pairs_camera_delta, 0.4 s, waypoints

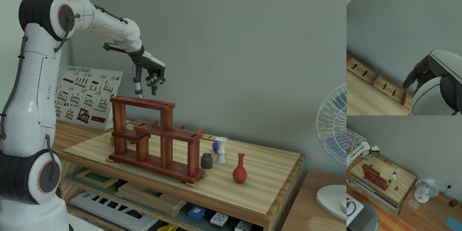R -109 -94 1301, 4 95 32, 53 -29 80, 45, tips 22 21 176, 21 112 178, 9 62 106, -14 57 94, -30 55 84. Base. Camera 475, 0 -96 -28

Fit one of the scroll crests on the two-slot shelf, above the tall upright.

position x=+12 y=+58 z=+152 rotation rx=+0.9 ry=+0.1 rz=-0.3 grip=-1 thumb thumb_x=+0 thumb_y=+0 thumb_z=+0 index index_x=+0 index_y=+1 index_z=+0 middle middle_x=+0 middle_y=+0 middle_z=+0 ring ring_x=+0 ring_y=+0 ring_z=-1 little little_x=+0 little_y=+0 little_z=+0 | base forward=+0 left=+0 turn_left=+0.0
